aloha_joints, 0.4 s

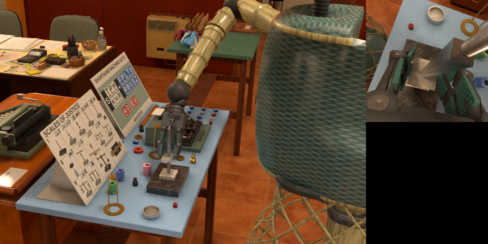R joints 99 44 49 125 -80 -24 -38, 520 -29 134, -11 60 -79, 98 18 0, 46. Torso joints 794. Base. Camera -141 1404 997, 35 -83 -42, -92 -40 3
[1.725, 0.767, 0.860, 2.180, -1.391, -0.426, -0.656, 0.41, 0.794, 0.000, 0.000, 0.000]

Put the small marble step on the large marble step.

[1.652, 0.727, 0.822, 2.122, -1.452, -0.359, -0.655, 0.35, 0.794, 0.000, 0.000, 0.000]
